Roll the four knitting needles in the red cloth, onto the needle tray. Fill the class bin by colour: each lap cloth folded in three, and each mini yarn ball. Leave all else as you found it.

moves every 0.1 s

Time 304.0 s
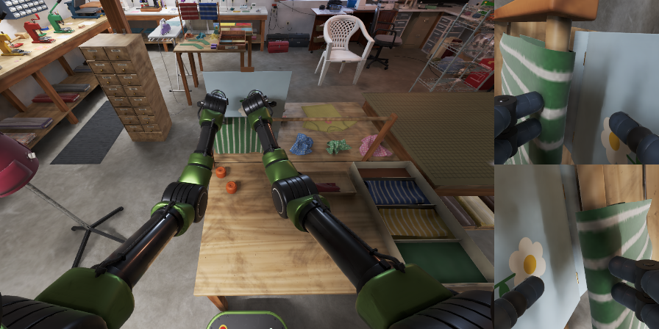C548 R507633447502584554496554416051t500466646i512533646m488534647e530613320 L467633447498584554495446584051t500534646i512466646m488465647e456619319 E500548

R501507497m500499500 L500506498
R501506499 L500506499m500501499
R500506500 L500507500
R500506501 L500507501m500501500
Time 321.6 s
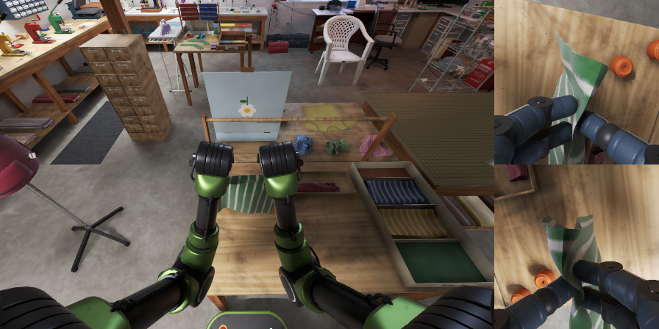C548 R517632353502598518492518402000t500492643i512506645m488507645e536652280 L478632353499598518491482598000t500509643i512492645m488492645e460652280 E500548

R499485526504499500500 L499486526504500500500
R498480535505499500500 L499483536505500500500
R498477541506500500500 L498480541506500500500
R498475543506500500500 L499478543506500501500
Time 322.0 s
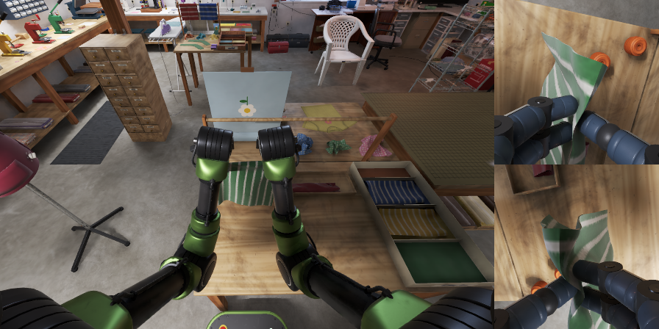C548 R517626365502597523492523403000t500492643i512506645m488506645e534647288 L477627365498597523491477597000t500509643i512492645m488492645e462647287 E500548

R498475542506500500500 L499477543506500501500
R498475542506499500500 L499477543506500500500
R498475543506499500500 L499478543506501500500
R498474543506500499500 L499479543506501500500
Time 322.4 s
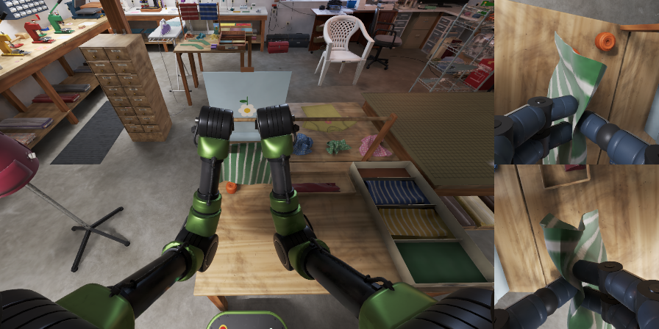C548 R516618380502596529493529404000t500492643i512506645m488506645e532640298 L477619380498596529492471595000t500509643i512492645m488492645e463641297 E500548

R498474543507500499500 L498479543507500500500
R499474543507500500500 L498478542507500500500
R499475543507500500500 L498477542507500501500
R499475543506500500500 L499477542506501501500
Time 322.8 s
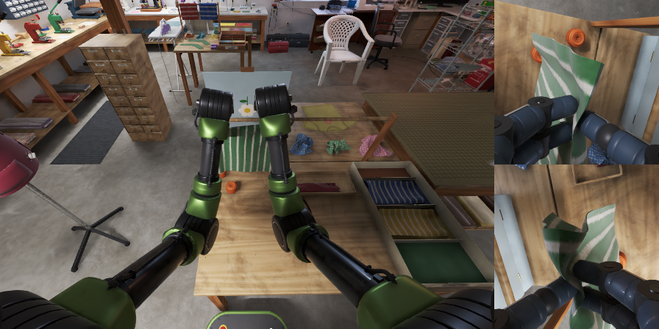C548 R515610395502594535493535407000t500492643i512506645m488507645e531632306 L476612395497594535492465593000t500509643i512492645m488492645e463634305 E500548

R499475543506499500500 L499477542506501501500
R499475543506499500500 L499478543506501500500
R499476543507499500500 L498479543507500500500
R498477543507500500500 L498480543507500500500
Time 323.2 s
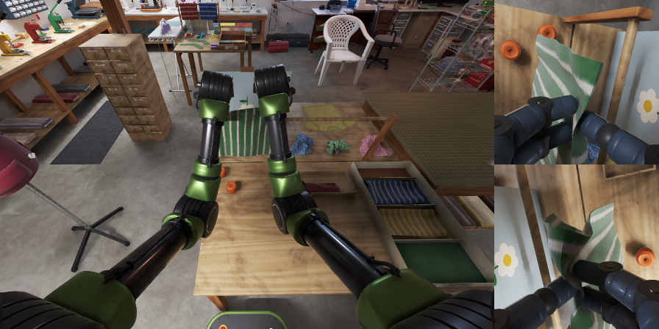C548 R515602410502591541494541409000t500492643i512506645m488507645e530622314 L476605410497591541493459591000t500509643i512492645m488492645e463625312 E500548

R499480543506500500500 L499483542506500500500
R499483541506500500500 L500485541506500500500
R500486539505500500500 L500489538505500500500
R500489536505500500500 L500491536505500500500
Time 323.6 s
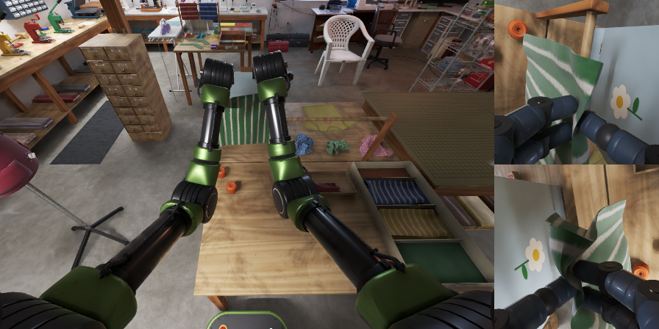C548 R514596425503589546494546411000t500492643i512506645m488507645e530613320 L476601424497589546493454588000t500509643i512492645m488492645e463617318 E500548

R500491535504500500500 L500492534504500500500
R499494533504500499500 L500493533504500500500
R499495533504500499500 L500494533504500500500
R500495533504500500500 L499495533504500500500
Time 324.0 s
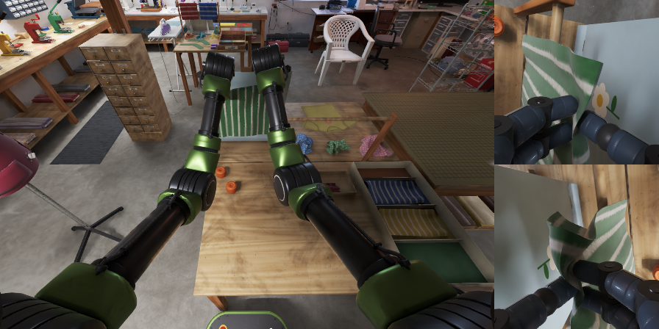C548 R514594437503587549494549413000t500492643i512506645m488507645e530605324 L476599436497587549493451587000t500509643i512492645m488492645e463609323 E500548

R500495534504500500500 L499495533504500500500
R500495534504500500500 L499495533
R500496534 L500495533504500501500
R500496533504500500500 L500495532
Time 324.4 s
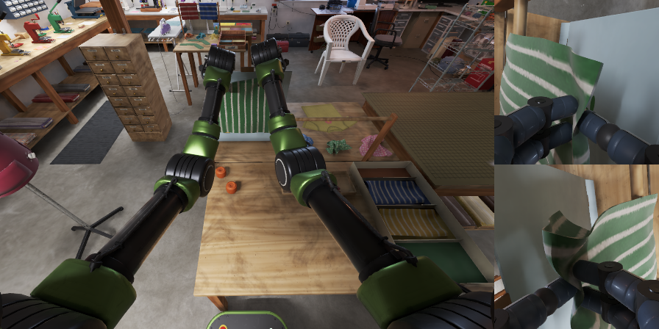C549 R514593449504585552494552415000t500492643i512506645m488507645e531594328 L475597448496585552493448585000t500509643i512492645m488492645e462599327 E500548

R500496528 L500496527503500500500
R500496520 L500496521503500500500
R500497511502499500500 L500497511
hold
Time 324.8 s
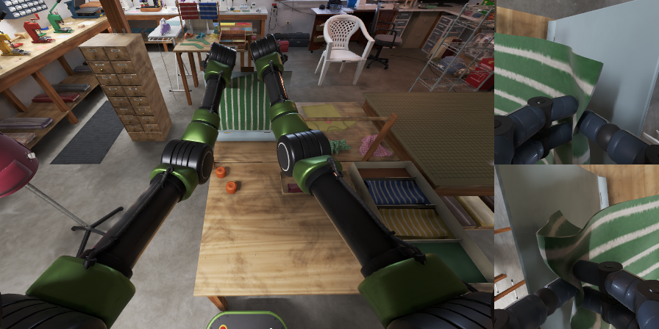C549 R514592456503584554495554416000t500492643i512506645m488507645e531584331 L475597455496584554493446584000t500509643i512492645m488492645e462590330 E500548

hold
L500499498
hold
hold
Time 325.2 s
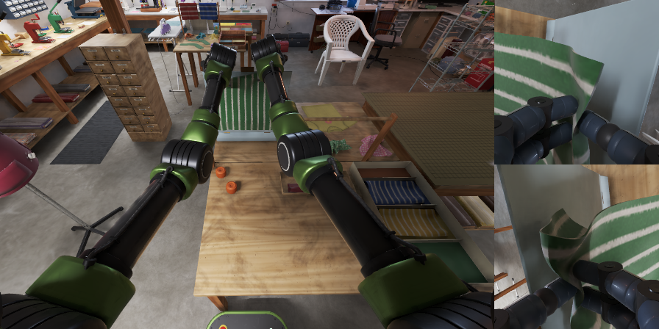C549 R514592457503584555495555416000t500492643i512506645m488507645e531583331 L475597455496584555493445583000t500509643i512492645m488492645e462590330 E500548

hold
hold
hold
L500499497
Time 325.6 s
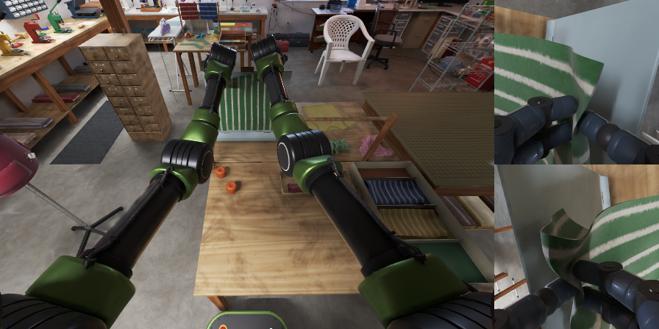C549 R514592457503584555495555416000t500492643i512506645m488507645e531584331 L475597455496584555493445583000t500509643i512492645m488492645e462590330 E500548

hold
hold
hold
hold
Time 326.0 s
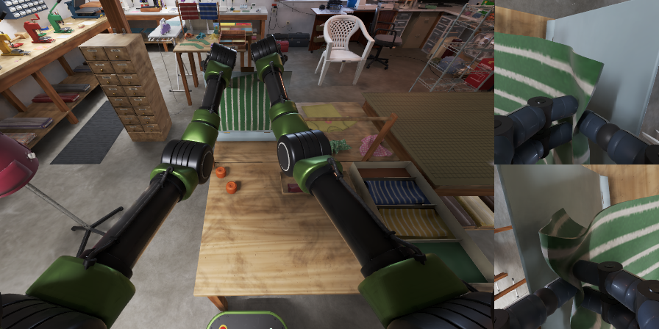C549 R514592457503584555495555416000t500492643i512506645m488507645e531584331 L475597455496584555493445583000t500509643i512492645m488492645e462590330 E500548

hold
hold
hold
hold
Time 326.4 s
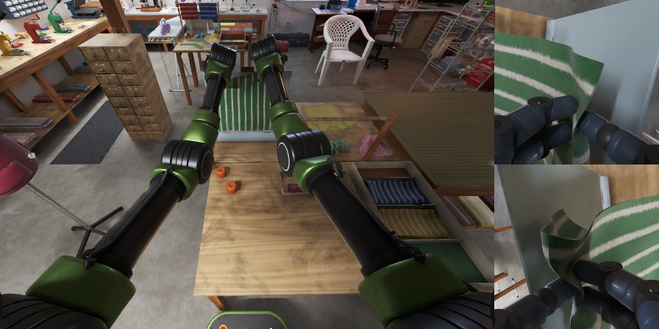C549 R514592457503584555495555416000t500492643i512506645m488507645e531584331 L475597455496584555493445583000t500509643i512492645m488492645e462590330 E500548

hold
R501503495 L499503496
R501509494 L499508494
R501517492 L499517492
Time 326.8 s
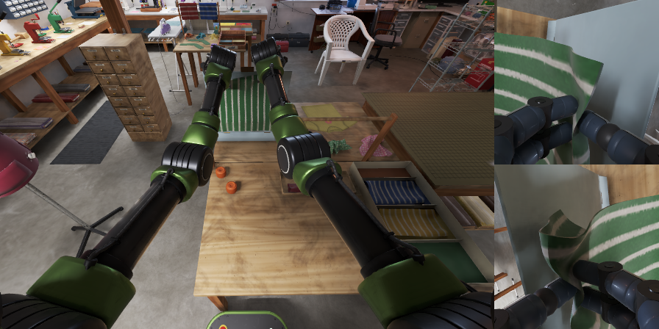C549 R514594456503584555495555416000t500492643i512506645m488507645e531585331 L475598455496584555493445583000t500509643i512492645m488492645e462591330 E500548

R501522491 L500522491
R501526491 L500526490
R501527491 L500526490
R501527491 L500527491
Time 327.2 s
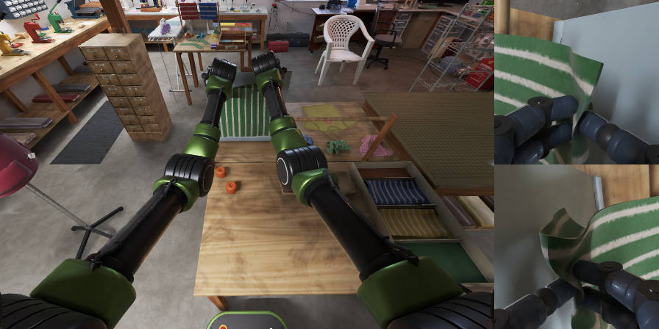C549 R514603454503584555495555416000t500492643i512506645m488507645e532594329 L475607452496584555493445583000t500509643i512492645m488492645e462599327 E500548

R501527492 L500527491
R500527494 L500526493
R500526497 L500525494
R500527498 L500525495
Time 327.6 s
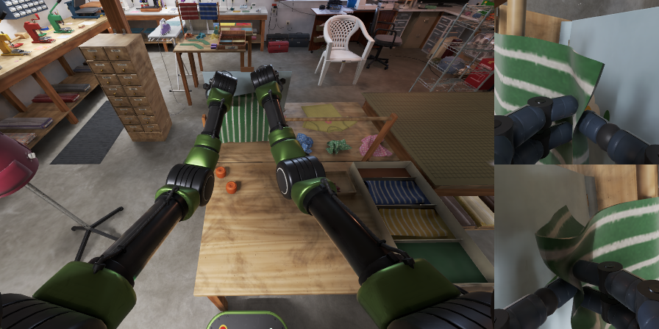C549 R514612452503584555495555416000t500492643i512506645m488507645e532601327 L475616450496584555493445583000t500509643i512492645m488492645e462606324 E500548

R500526500 L500524496
R500525500 L500522497
R500521501 L500519498
R500519502 L500516498
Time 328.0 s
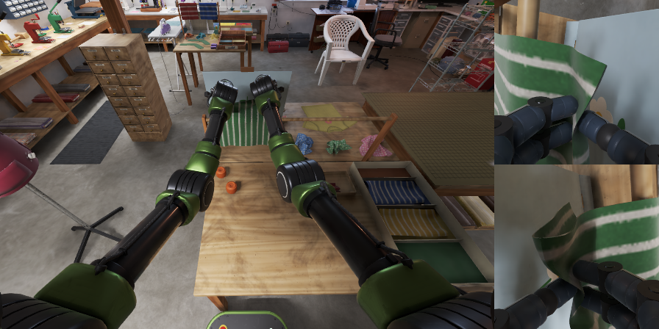C549 R514621453503584554495555416000t500492643i512506645m488507645e532603325 L475624450496584555493445583000t500509643i512492645m488492645e461610323 E500548

R500517503 L500512499
R500515503 L500510499
R500513503 L500510500
R500511503 L500508500
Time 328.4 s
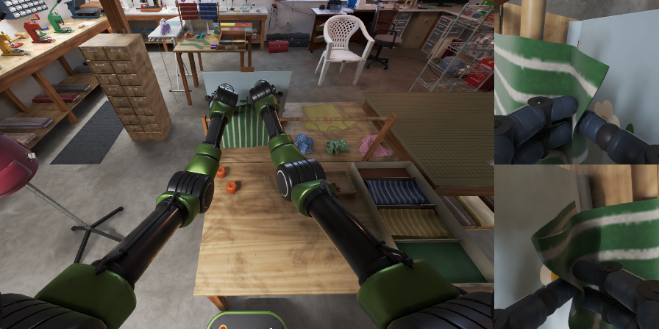C549 R514626455503584554495555416000t500492643i512506645m488507645e532602326 L475628450496584555493445583000t500509643i512492645m488492645e461611322 E500548

R501508502 L499506499
R501505500
hold
L500499498
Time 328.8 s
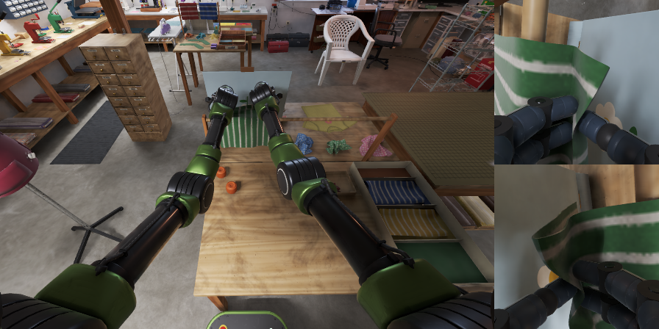C549 R514628456503584555495555416000t500492643i512506645m488507645e532601326 L475629450496584555493445583000t500509643i512492645m488492645e461611322 E500548

hold
hold
hold
hold
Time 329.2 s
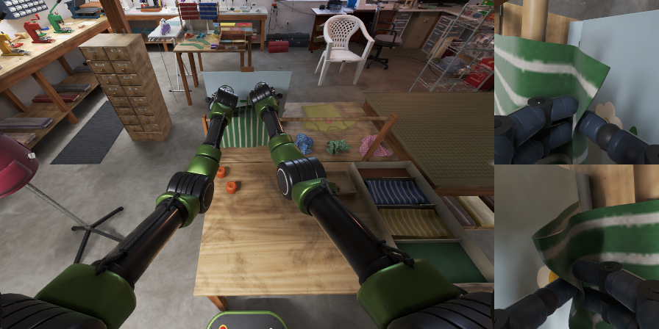C549 R514628456503584555495555416000t500492643i512506645m488507645e532601326 L475629450496584555493445583000t500509643i512492645m488492645e461611322 E500548

hold
hold
hold
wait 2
R500495498t500501500i500498500 L500493504500501500500i500502500
